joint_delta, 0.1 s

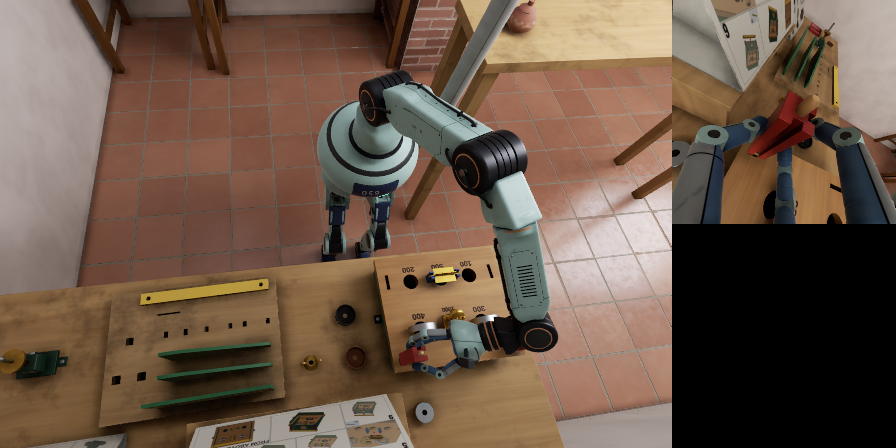R joints -17 52 70 123 -83 40, 593 -24 1001, 2 -85 -52, -100 -3 1, 31, tips 0 -29 147, 18 11 145, -17 11 145. Torso joints 302. Base. Camera 664 -277 1870, -42 12 -90, 13 99 7

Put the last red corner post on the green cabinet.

R499503503499505510485t500518493i499489497m498490499 B500500500
